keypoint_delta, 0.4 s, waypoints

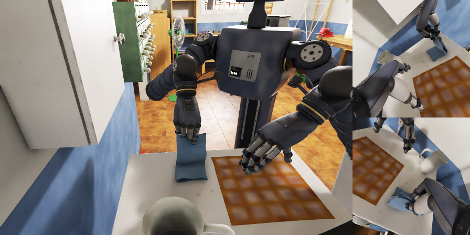R 41 363 516, 0 100 8, 4 8 -100, 0, tips 15 33 125, 17 50 125, 6 45 63, -10 43 56, -22 42 51. L 211 335 383, -5 100 -1, 98 5 17, 96, tips 15 12 123, 21 -106 124, 4 -106 125, -13 -107 122, -28 -104 102. Camera 1321, -1 48 88, 100 2 0

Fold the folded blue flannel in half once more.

R501494479497497513497499514t501522492i504481491m500499502r500500500l501499501 L500500500
